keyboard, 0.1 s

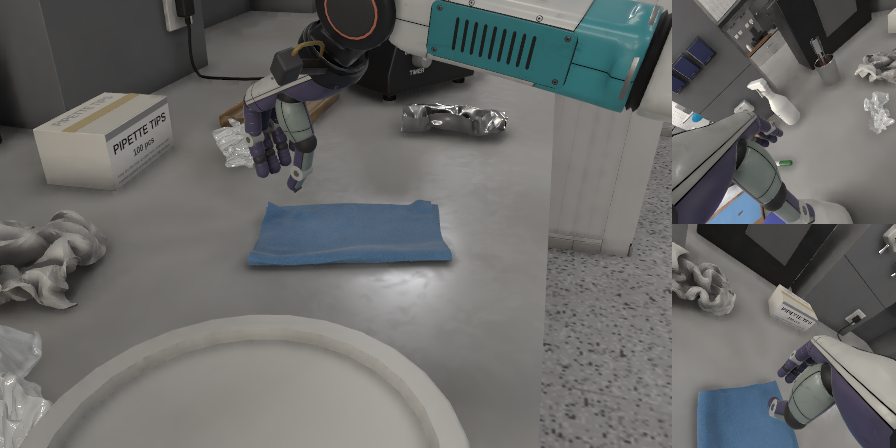R -64 260 589, -3 100 4, -71 -5 70, 30, tips 15 25 122, 21 70 123, 4 70 123, -13 71 120, -28 72 108. L -233 100 78, 0 100 0, 95 0 -31, 93, tips 15 10 122, 21 -103 119, 4 -105 123, -13 -106 119, -28 -102 98. Camera 326, -1 48 88, 100 2 0

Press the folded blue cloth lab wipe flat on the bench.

-
